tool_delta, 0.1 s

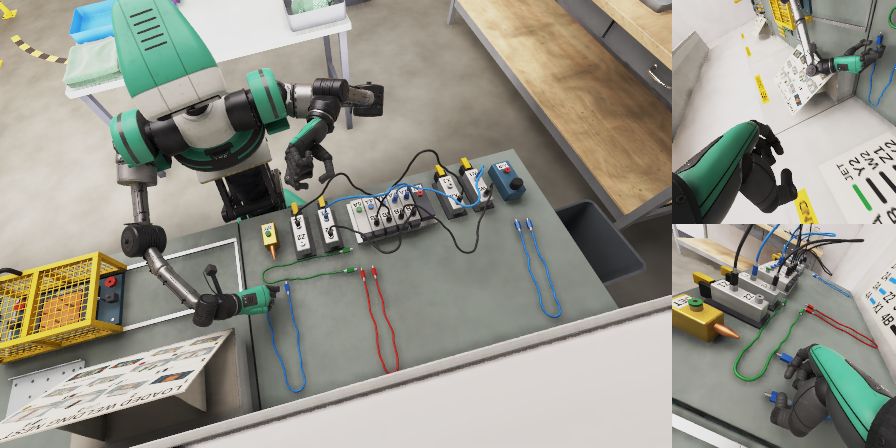R -314 966 258, -5 97 25, 97 0 23, 11, tips 17 28 106, 17 66 108, 7 43 74, -10 40 66, -21 39 59. L -95 556 372, 32 26 -91, 94 0 33, 11, tips 17 -28 106, 17 -66 108, 6 -43 74, -10 -40 65, -21 -40 59. Base. Camera 992, -8 89 45, 100 9 0

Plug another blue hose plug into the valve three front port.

R494491504500500500501t500500500i500500500m500500500r500500500l500500500 L500500500500500500501t500500500i500499500m500500500r500499500l500500500 B500500500
